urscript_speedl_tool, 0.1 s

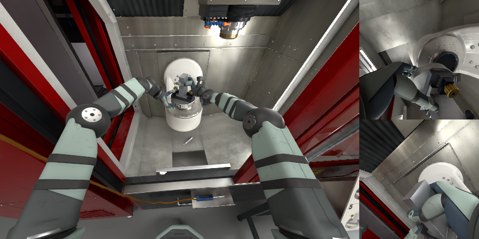R -2 306 625, -96 3 27, 27 -1 96, 39, tips 11 14 105, 16 74 107, 2 58 104, -11 67 102. L -31 396 591, 77 22 59, 17 -98 13, 81, tips 13 10 103, 18 -91 104, 3 -90 105, -11 -90 102. Base. Head 0 43. Camera 1565, 0 69 72, 100 0 0

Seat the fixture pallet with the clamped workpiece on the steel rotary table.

speedl(in_tool([0.000, 0.004, 0.001, 0.00, 0.00, 0.00]), a=5) # right
rq_move(178) # right
set_thumb([0.000, 0.000, 0.000]) # right
set_index([0.000, 0.000, 0.000]) # right
set_middle([0.000, 0.000, 0.000]) # right
set_ring([0.000, -0.028, -0.004]) # right
speedl(in_tool([0.000, 0.000, 0.000, 0.00, 0.00, 0.00]), a=5) # left
rq_move(24) # left
set_thumb([0.000, 0.000, 0.000]) # left
set_index([0.000, 0.000, 0.000]) # left
set_middle([0.000, 0.000, 0.000]) # left
set_ring([0.000, 0.000, 0.000]) # left
set_base([0.040, 0.002, 0.00])
set_head([0.00, 0.00])
